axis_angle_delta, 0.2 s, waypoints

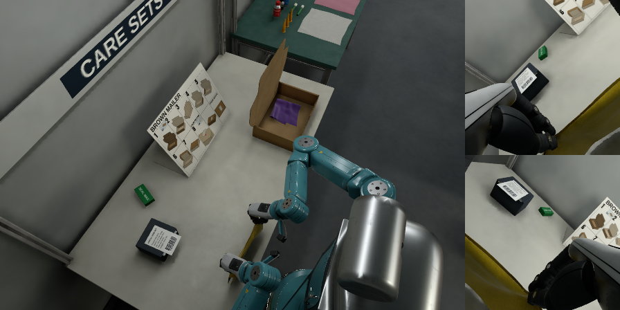R 405 -98 132, 0 0 -100, 100 -5 0, 0, tips 16 38 125, 22 48 125, 7 48 125. L 414 92 133, 0 0 -100, -100 5 0, 0, tips 16 -38 125, 21 -52 126, 4 -49 124. Base. Camera 325 299 1228, 22 -48 -85, -91 -42 0

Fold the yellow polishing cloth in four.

right position: -1.6 0.0 0.4; rotation: -0.63 0.18 0.75 0.1; thumb: 0.4 3.3 -1.6; index: -0.4 -2.1 -1.1; middle: -0.2 -0.9 -0.6
left position: -1.6 0.0 0.5; rotation: 0.30 0.93 0.20 0.1; thumb: 0.4 -3.5 -1.8; index: -0.3 2.3 -1.2; middle: 0.1 0.9 -0.5
base: 0.0 0.0 0.0
